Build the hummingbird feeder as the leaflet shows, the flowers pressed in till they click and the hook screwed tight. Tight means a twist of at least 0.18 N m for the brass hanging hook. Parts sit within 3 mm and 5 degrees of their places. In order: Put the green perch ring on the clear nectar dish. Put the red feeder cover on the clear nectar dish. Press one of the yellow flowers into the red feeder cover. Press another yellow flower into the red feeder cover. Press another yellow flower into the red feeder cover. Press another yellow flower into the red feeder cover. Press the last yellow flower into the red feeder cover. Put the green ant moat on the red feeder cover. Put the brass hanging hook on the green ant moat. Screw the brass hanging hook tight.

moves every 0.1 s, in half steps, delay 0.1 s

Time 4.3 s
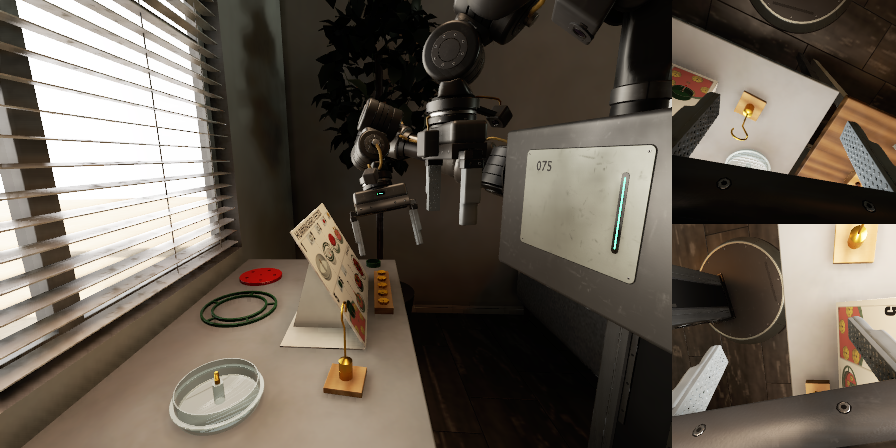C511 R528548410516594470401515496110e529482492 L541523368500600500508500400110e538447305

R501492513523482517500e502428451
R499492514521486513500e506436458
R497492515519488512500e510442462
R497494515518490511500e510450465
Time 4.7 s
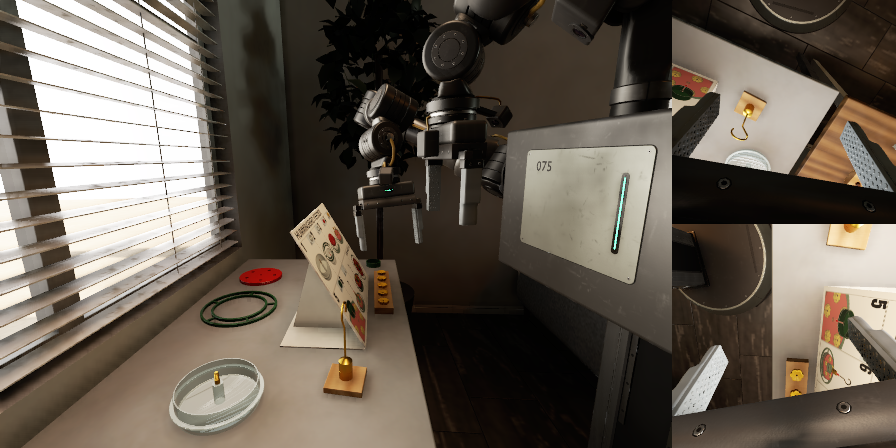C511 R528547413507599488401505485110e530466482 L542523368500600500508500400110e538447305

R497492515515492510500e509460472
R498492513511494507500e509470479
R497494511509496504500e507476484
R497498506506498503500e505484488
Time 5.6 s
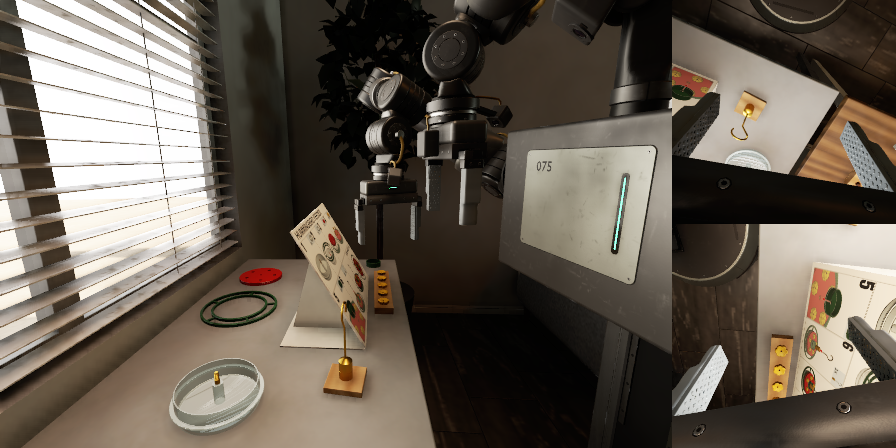C511 R527545416500600500402500479110e532458476 L541523368500600500508500400110e538447305

R457486477497500499500
R432478463495500499500
R422476453493500500500
R419472440493500500500e478494450
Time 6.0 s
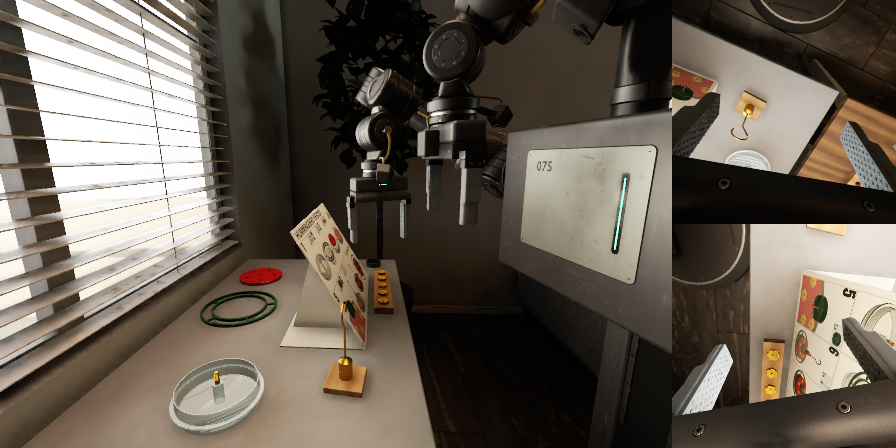C511 R520543412501600498402500479094e530459473 L542523368500600500508500400110e538447305

R421470427490500499500e479490439
R432468417490500499500
R439466410490500499500
R454468404491500501500
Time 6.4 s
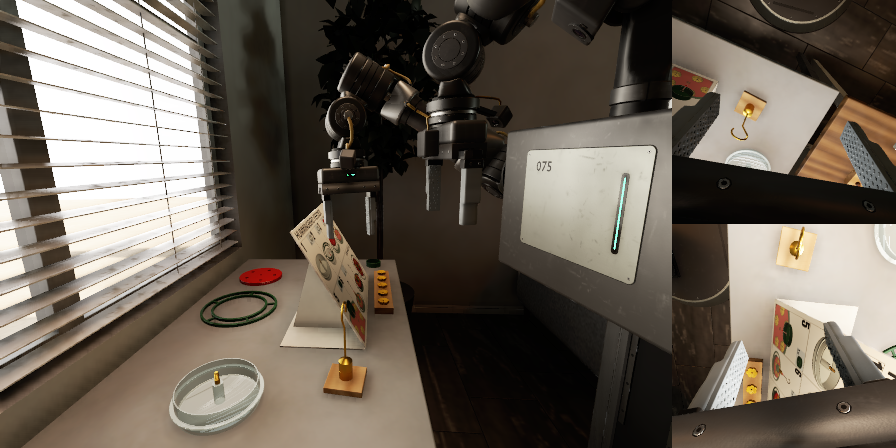C511 R503536397503600492402501479070e524457458 L541523368500600500508500400110e538447305

R466468400491500501500
R478470397491500501500
R485472402493500500500
R490478418493500500500
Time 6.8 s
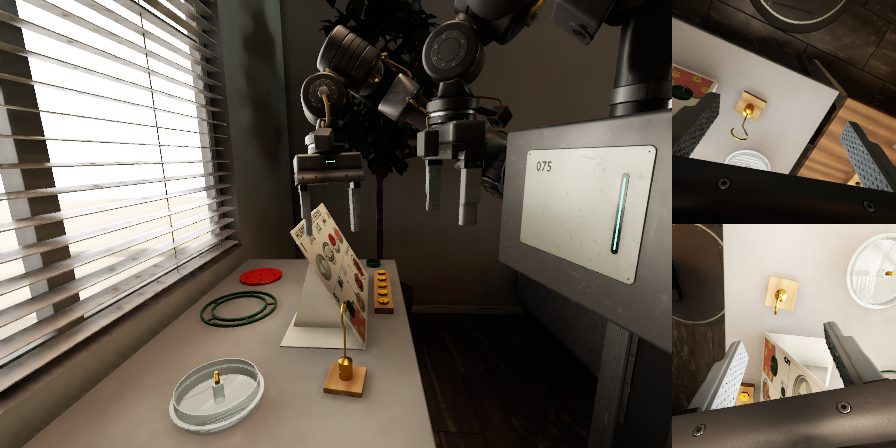C511 R497530378503599486402500479070e522456442 L541523368500600500508500400110e538447305

R496484440
R498490469
hold
hold
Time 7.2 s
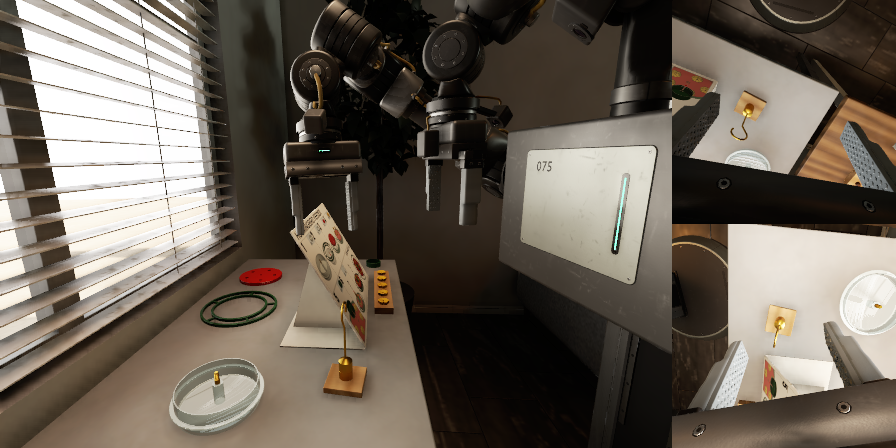C511 R496527367504599484402500479070e522455435 L541523368500600500508500400110e538447305

hold
hold
B500500499
B500500495
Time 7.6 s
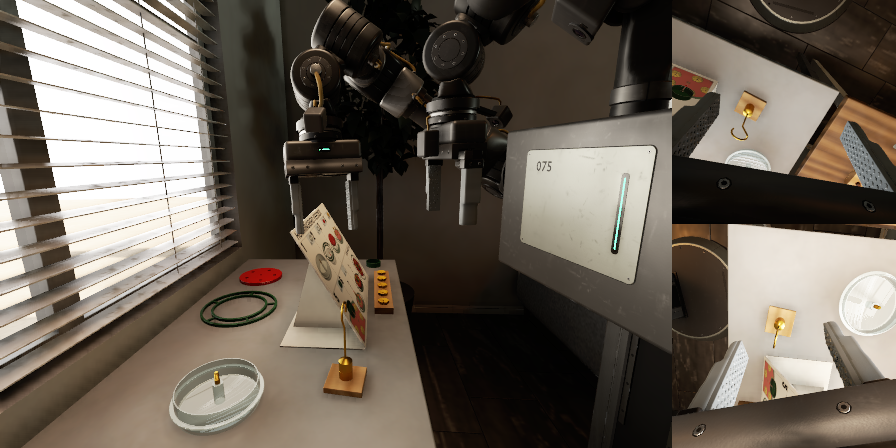C511 R496527367503599484402500479070e522455435 L541523368500600500508500400110e538447305

R500500500 B500500488
B500500481
B500500474
R499500503 B500500468
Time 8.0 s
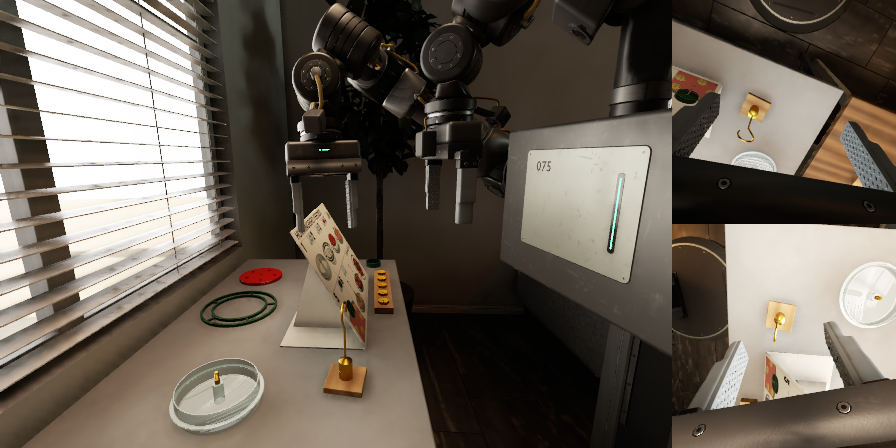C511 R496527372503599484402500483070e524455438 L541523371500600500504500400110e536447307

B500500463
R501500502 B500500457
Re504494502 L501500502 B500500452
B500500446
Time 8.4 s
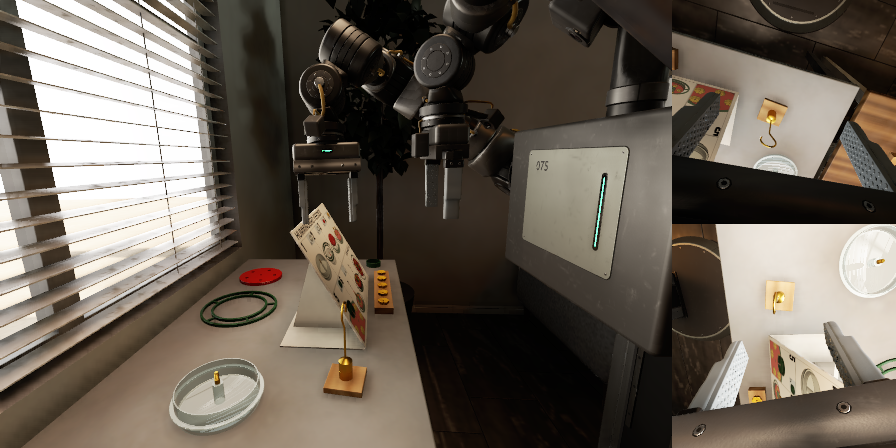C511 R497527386501599483400500494070e531455448 L542523380500600500492500400110e530447317

B500500440
R501500501 B500500435
B500500431
B500500429
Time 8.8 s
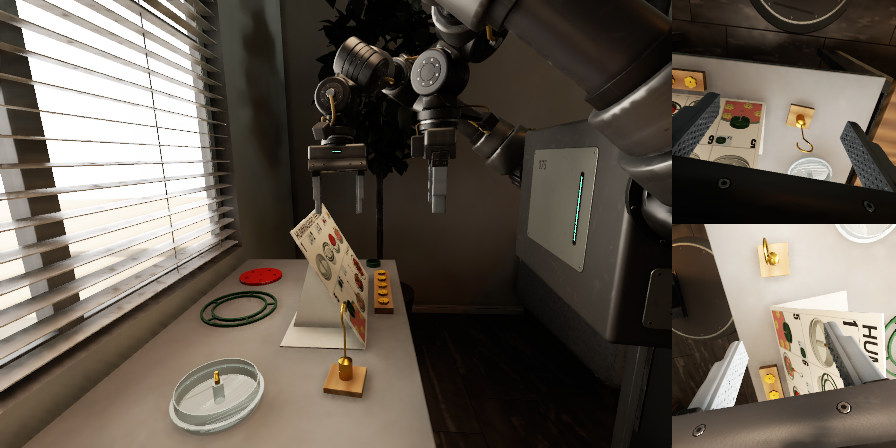C511 R501527408498599483401500512070e546455462 L545523394500600500475500403110e522447333

B500500425
B500500420
B500500418
B500500417
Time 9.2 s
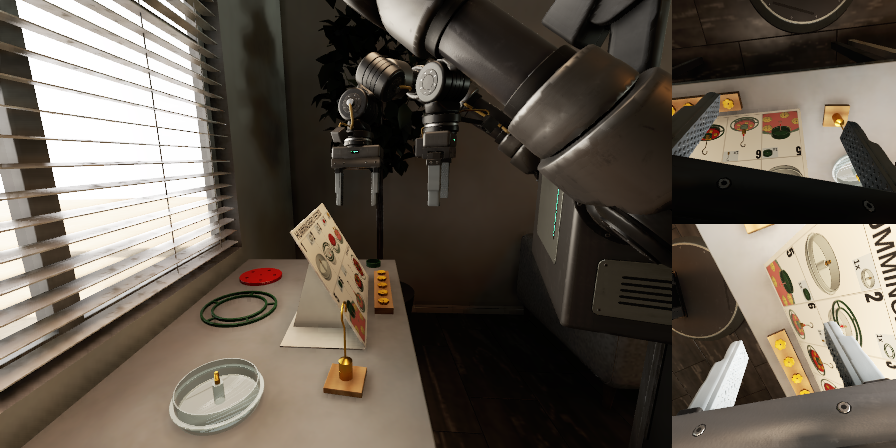C511 R515527437494599484407500536070e575455479 L553523412500600500451500413110e516447362

R502500501 L502498501 B500500415
B500500413
B500500412
B500500411
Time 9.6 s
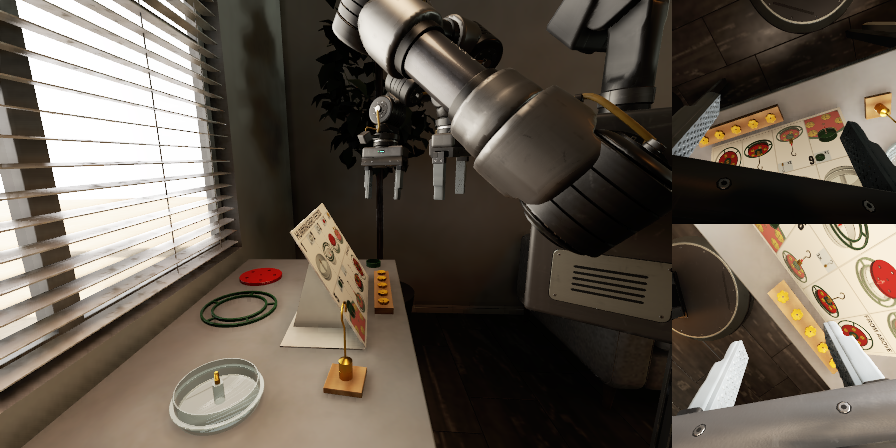C511 R532527459491599486417500556070e596455486 L564523426500600500433500425110e516447382

B500500410
B500500412
B500500414
B500500415
